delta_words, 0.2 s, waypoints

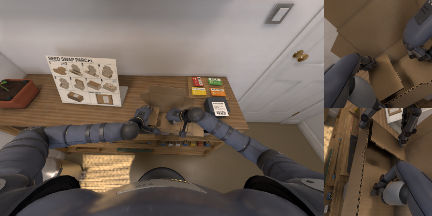R 60 632 322, 3 99 12, -88 -3 48, 0, tips 13 53 121, 20 41 121, 6 54 124, -13 51 122, -28 53 110. L -73 582 320, 10 97 23, -19 25 -95, 96, tips 16 9 122, 21 -106 124, 4 -106 126, -13 -107 122, -28 -104 102. Base. Head 0 56. Camera 1467, 0 83 56, 100 0 0

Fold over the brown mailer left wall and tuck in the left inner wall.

R right 2 down 10 away 1 tipnear 1t507529481i499489494m499486494r500500500l500500500 L left 1 down 4 away 1 tipnear 1 close 1t500499501i500500500m500506500r500500500l500500500 B500500500
